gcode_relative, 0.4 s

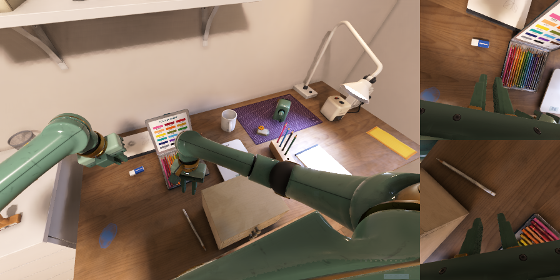R 388 -56 89, -24 17 -95, 56 83 0, 26. L 520 127 209, 25 -18 -95, 3 -98 20, 12. Base. Head -22 50. Camera 116 -29 688, 59 -24 -77, -38 -93 0

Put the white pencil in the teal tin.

T1 G91 G1 X-36.0 Y18.2 Z-6.3 A-1.3 B-1.9 C30.4 S26.4
